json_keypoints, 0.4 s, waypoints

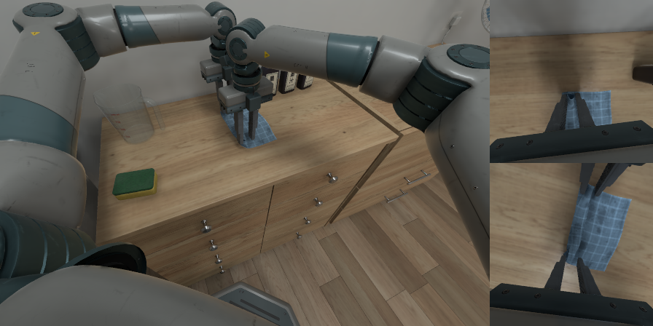R 541 200 36, 0 0 -100, 78 -63 0, 28. L 661 321 28, 0 -1 -100, 78 -63 0, 21. Camera 127 32 455, 59 24 -77, 38 -92 0
{"right": {"points": [541.2, 199.3, 155.5, 521.9, 214.7, 35.6, 559.6, 184.3, 35.4]}, "left": {"points": [661.4, 321.8, 147.6, 677.2, 308.1, 27.6, 645.3, 334.0, 27.5]}}

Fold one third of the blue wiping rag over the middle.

{"right": {"points": [540.8, 199.8, 155.3, 523.7, 213.9, 35.4, 557.9, 186.3, 35.3]}, "left": {"points": [660.9, 321.8, 148.0, 674.8, 309.7, 28.0, 646.4, 332.7, 28.0]}}
